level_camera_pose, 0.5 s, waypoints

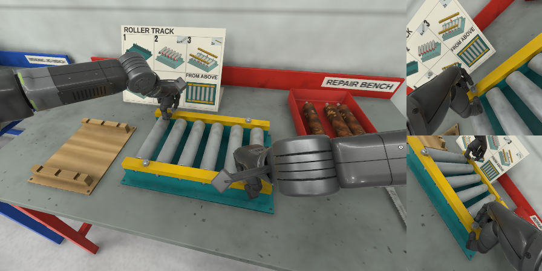R 84 397 243, 0 100 -1, -22 1 97, 17, tips 17 24 106, 17 70 108, 7 43 74, -10 40 66, -21 39 60. L -117 398 514, 0 100 0, -30 0 -95, 18, tips 17 -24 107, 17 -70 108, 7 -43 74, -10 -40 66, -21 -39 60. Base. Camera 465, -2 70 71, 100 3 0
R521599311500600499478501597017t500500500i500500500m500500500r500500500l500500500 L471600378500600500470500405018t500500500i500500500m500500500r500500500l500500500 B500500500

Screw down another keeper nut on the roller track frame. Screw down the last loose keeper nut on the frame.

R521599311500600500416500554018i500501500 L471599378500600500545500411018t500499500m500500499
